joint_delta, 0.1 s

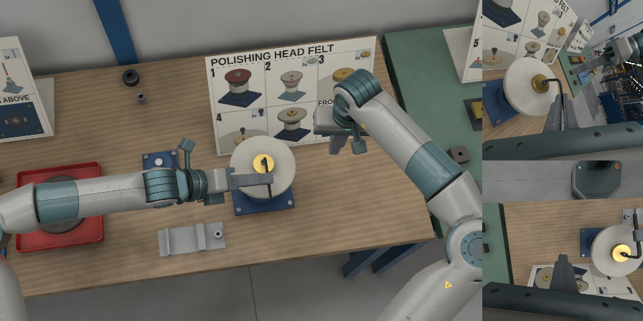R joints 131 49 -124 86 -64 91 40, 620 -408 217, -1 0 -100, 18 98 0, 0. L joints 108 15 -101 104 -85 19 85, 566 -238 221, 12 -87 -48, -22 -50 84, 5. Torso joints 618. Base. Camera 185 -130 1313, 37 -5 -93, -14 -99 0

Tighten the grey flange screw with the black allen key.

L496499496500493496502495 B500500500
